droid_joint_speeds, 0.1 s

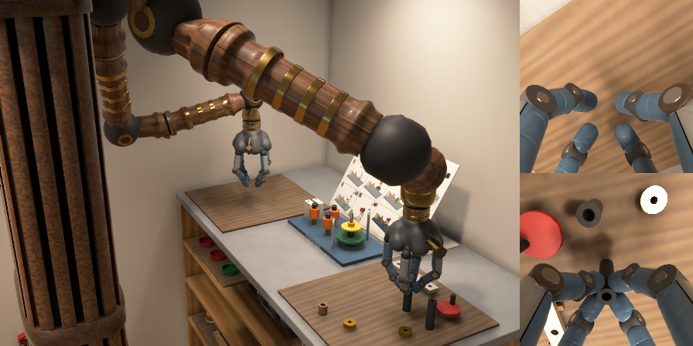R joints 58 68 -116 94 64 -67 -78, 619 -324 80, 0 0 -100, -57 82 0, 13, tips 0 -16 177, 17 0 177, 1 16 177, -16 0 177. L joints 85 29 -89 105 30 -104 26, 550 391 108, 0 0 -100, -97 -25 0, 33, tips 0 26 178, 27 0 179, 0 -26 178, -27 0 179. Torso joints 604. Base. Camera -222 -1219 826, 41 83 -36, 89 -45 -1

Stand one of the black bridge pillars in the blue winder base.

[0.04, 0.07, 0.05, 0.13, 0.04, -0.08, 0.04, 1.00, 0.000, -0.013, 0.013, 0.019, -0.001, 0.019, -0.005, 0.020, 0.020, -0.022, 0.001, 0.023, 0.01, 0.00, 0.00, 0.01, 0.00, 0.00, 0.00, 0.83, 0.000, 0.000, 0.000, 0.000, 0.000, 0.000, 0.000, 0.000, 0.000, 0.000, 0.000, 0.000, 0.000, 0.000, 0.000, 0.00]
